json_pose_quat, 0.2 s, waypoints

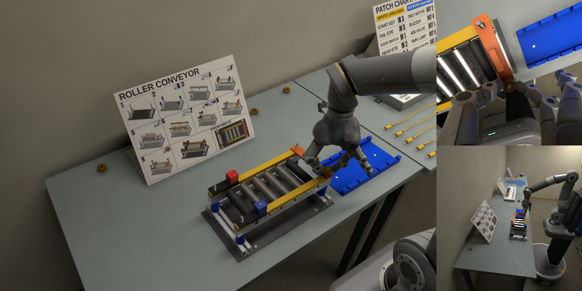R 399 -72 944, -2 -4 -100, -40 -92 4, 22, tips 0 -24 175, 30 99 174, 0 22 177, -30 104 173. Base. Camera -20 523 1635, 64 -38 -67, -52 -85 -1
{"arm": {"position": [0.399, -0.072, 0.944], "rotation": [0.020, 0.979, -0.204, -0.005], "gripper": 0.022, "thumb": [0.000, -0.024, 0.175], "index": [0.030, 0.099, 0.174], "middle": [0.000, 0.022, 0.177], "ring": [-0.030, 0.104, 0.173]}, "base": [0.000, 0.000, 0.000]}

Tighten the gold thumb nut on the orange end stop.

{"arm": {"position": [0.398, -0.072, 0.944], "rotation": [0.019, 0.925, -0.379, -0.009], "gripper": 0.008, "thumb": [0.000, -0.004, 0.168], "index": [0.030, 0.094, 0.177], "middle": [0.000, -0.009, 0.163], "ring": [-0.030, 0.108, 0.170]}}
